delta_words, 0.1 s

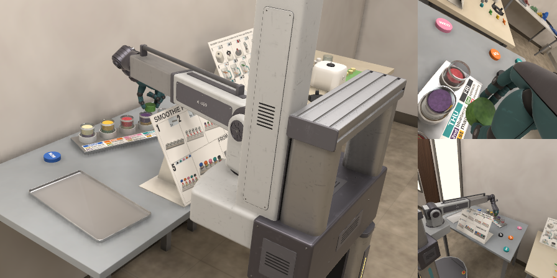R -173 778 1882, 0 100 -1, 88 0 47, 35, tips 15 20 122, 23 70 123, 6 70 122, -8 29 64, -16 31 56. Base. Camera 914, 3 44 90, 100 -6 0

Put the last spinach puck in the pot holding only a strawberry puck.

R right 21 down 2 away 46 cw 1 close 15t501511498i499493499m500495498r500499499l501500501 B500500500
